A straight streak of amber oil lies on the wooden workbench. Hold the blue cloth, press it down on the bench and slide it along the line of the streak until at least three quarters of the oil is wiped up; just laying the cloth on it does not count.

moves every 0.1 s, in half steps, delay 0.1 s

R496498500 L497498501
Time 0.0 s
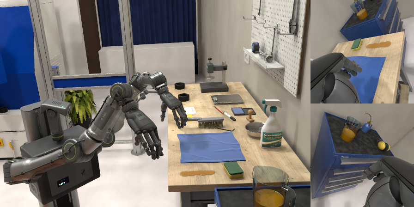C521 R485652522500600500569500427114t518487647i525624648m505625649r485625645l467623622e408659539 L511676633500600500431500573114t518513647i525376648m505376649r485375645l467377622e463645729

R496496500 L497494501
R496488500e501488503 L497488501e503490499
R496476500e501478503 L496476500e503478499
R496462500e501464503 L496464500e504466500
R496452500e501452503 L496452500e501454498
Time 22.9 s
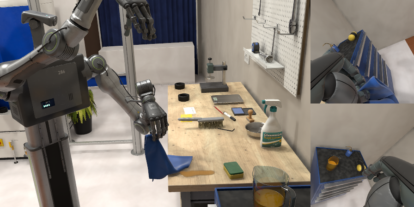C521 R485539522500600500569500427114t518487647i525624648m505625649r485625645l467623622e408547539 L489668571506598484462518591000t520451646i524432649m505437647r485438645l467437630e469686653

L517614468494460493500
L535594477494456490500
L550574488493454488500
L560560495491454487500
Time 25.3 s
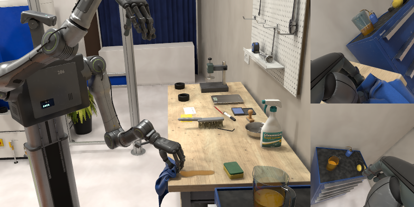C521 R485539522500600500569500427114t518487647i525624648m505625649r485625645l467623622e408547539 L513705563529594482419534547000t519451646i524432649m505435648r485438645l467437630e430701647

L564504500501480498500
L569504499500478500500
L572504501500478500500
L574504502501478498500
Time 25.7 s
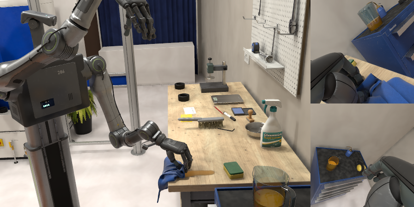C521 R485539522500600500569500427114t518487647i525624648m505625649r485625645l467623622e408547539 L523706563531594486414534539000t519451646i524432649m505435648r485438645l467437630e438699645

L574504502501480498500
L574504502501482498500
L574504502
L575504500
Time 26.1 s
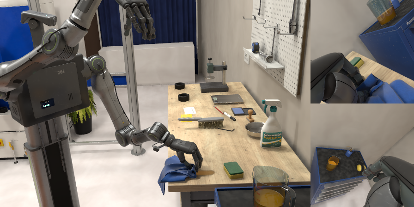C521 R485539522500600500569500427114t518487647i525624648m505625649r485625645l467623622e408547539 L535706563532594490410534529000t519450646i524432649m505435648r485438645l467437630e448695642

L576506503
L576506503
L575506505
L571506509
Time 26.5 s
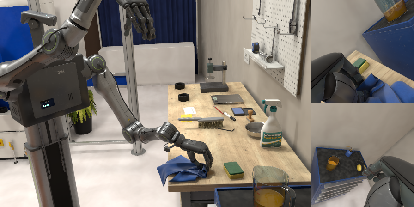C521 R485539522500600500569500427114t518487647i525624648m505625649r485625645l467623622e408547539 L548706563532594490410534527000t518450646i524432649m505435648r485438645l467437630e458690643

L561506520
L542506538
L513506553
L489506566
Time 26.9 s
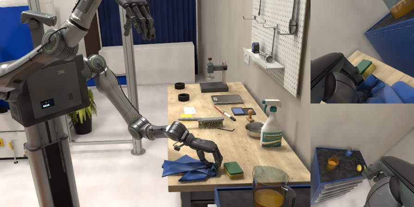C521 R485539522500600500569500427114t518487647i525624648m505625649r485625645l467623622e408547539 L558706565532594490410534527000t519450646i524432649m505435648r485438645l467437630e466686645

L473506571
L469506570
L472508560
L478508543
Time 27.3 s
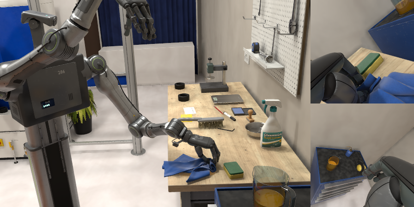C521 R485539522500600500569500427114t518487647i525624648m505625649r485625645l467623622e408547539 L555706577533594490410535527000t519450646i524432649m505435648r485438645l467437630e464690657

hold
hold
L497506507
hold
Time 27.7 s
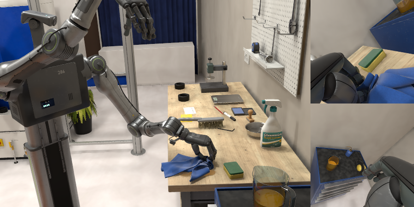C521 R485539522500600500569500427114t518487647i525624648m505625649r485625645l467623622e408547539 L553706580533594490410535527000t519450646i524432649m505435648r485438645l467437630e463690660

hold
L498486510502504501500
L499460517503512504500
L503422526505522504500
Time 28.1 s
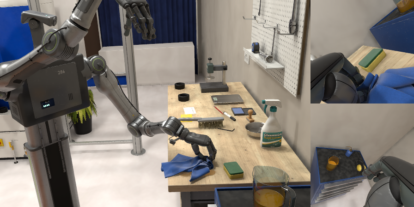C521 R485539522500600500569500427114t518487647i525624648m505625649r485625645l467623622e408547539 L553705581533594490410534528000t519450646i524432649m505435648r485438645l467437630e464690662

L506392529505532504500
L506376534506536507500
R493498501 L506374538506540507500
L507374550506540507500
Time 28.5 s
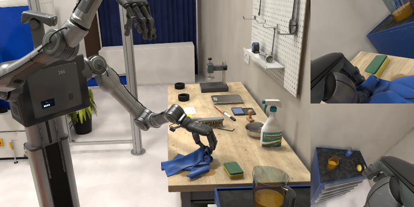C521 R485539522500600500569500427114t518487647i525624648m505625649r485625645l467623622e408547539 L554692585529595488415531541000t519450646i524432649m505435648r485438645l467437630e474682670

L508376562506542507500
L511380574505540509500
L513386579505540509500
L513388584505540509500
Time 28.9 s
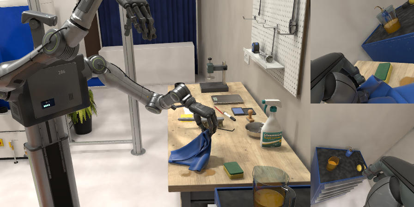C521 R485539522500600500569500427114t518487647i525624648m505625649r485625645l467623622e408547539 L556672594522596486425526561000t519450646i524432649m505435648r485438645l467437630e490663689

L514392586505540509500
L516416592505540509500
L516454596505538509500
L514510586504530506500
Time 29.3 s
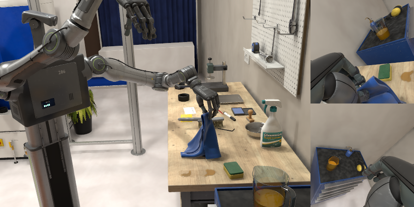C521 R485539522500600500569500427114t518487647i525624648m505625649r485625645l467623622e408547539 L558656608514598485441521578000t520450646i524432649m505436648r485438645l467437630e498636709

L511560570503520504500
L505598551
L500616538499506502500
R495500497 L495624524500502500500
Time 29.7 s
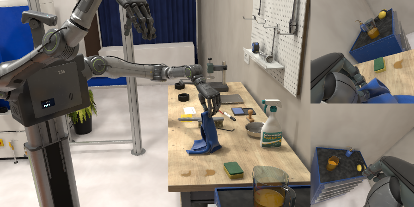C521 R485539522500600500569500427114t518487647i525624648m505625649r485625645l467623622e408547539 L560663621509598485452518586000t520450646i524432649m505436648r485438645l467437630e495630719

L492624512
L493620506
L496610503
L498588504
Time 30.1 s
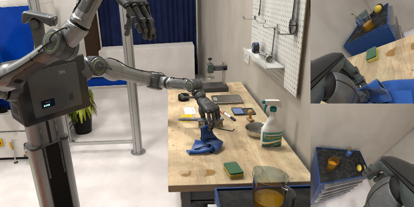C521 R485539522500600500569500427114t518487647i525624648m505625649r485625645l467623622e408547539 L560684624509598485453518586000t520450646i524432649m505436648r485438645l467437630e489643719

L499566502
L497538501
L497518501
hold
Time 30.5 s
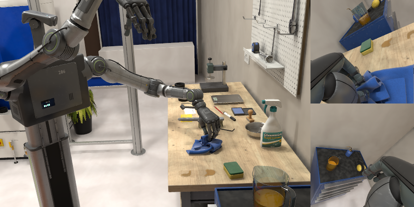C521 R485539522500600500569500427114t518487647i525624648m505625649r485625645l467623622e408547539 L561698624509598485452518586000t520450646i524432649m505436648r485438645l467437630e486652716

hold
hold
L490488493500502500500
L480474486
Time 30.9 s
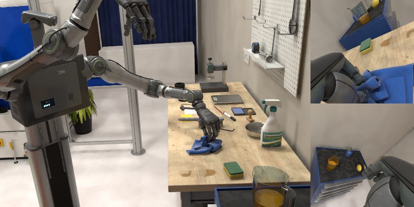C521 R485539522500600500569500427114t518487647i525624648m505625649r485625645l467623622e408547539 L561698624509598485452518586000t520450646i524432649m505436648r485438645l467437630e485653716

L465454475500504500500
R493498501 L450438465500506500500
L436422457500508500500
L425408449500510500500
